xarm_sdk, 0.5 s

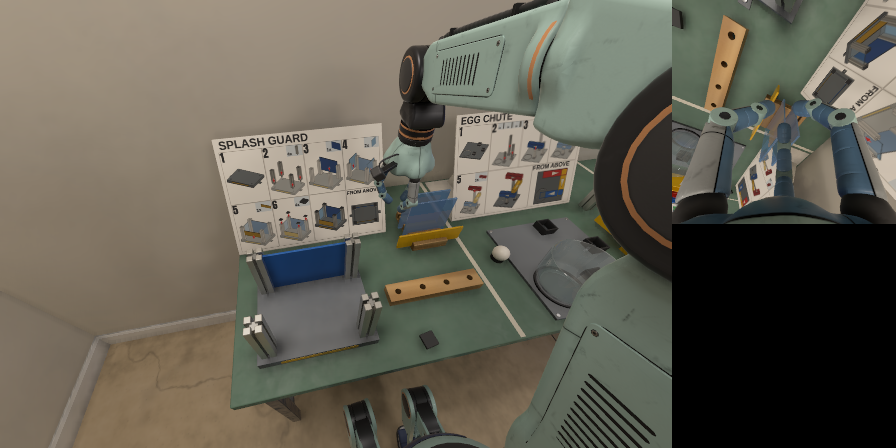R 436 -27 194, 0 0 -100, 100 -1 0, 25, tips 0 -20 147, 17 10 146, -18 11 146. Base. Head -12 48. Camera 61 194 574, 65 -14 -74, -21 -98 0
arm.set_servo_cartesian([435.9, -26.8, 194.1, -180.0, -0.3, 89.3])
arm.set_gripper_position(147)
arm.move_thumb(0.0, -20.3, 146.6)
arm.move_index(17.1, 10.4, 146.3)
arm.move_middle(-17.6, 10.5, 146.2)
base.move(0.0, 0.0, 0.0)
head.move(-11.9, 48.0)

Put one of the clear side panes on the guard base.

arm.set_servo_cartesian([461.4, -105.4, 184.1, -180.1, 0.1, 89.3])
arm.move_thumb(0.0, -20.7, 146.6)
arm.move_index(16.7, 9.9, 146.4)
arm.move_middle(-16.9, 10.8, 146.3)
head.move(-11.7, 48.0)
